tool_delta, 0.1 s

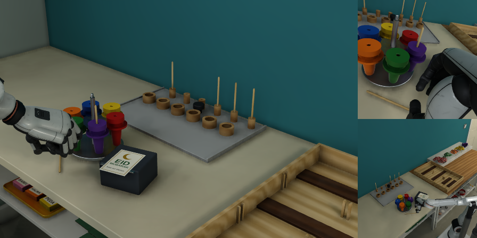R -333 715 1250, 1 94 33, 98 -8 19, 10, tips 24 43 155, 25 87 157, 9 62 105, -14 57 94, -30 56 85. Base. Camera 779, 0 44 90, 100 0 0

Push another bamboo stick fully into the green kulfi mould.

R498499512501502501499t500501500i500499500m500500501r500501500l500499500
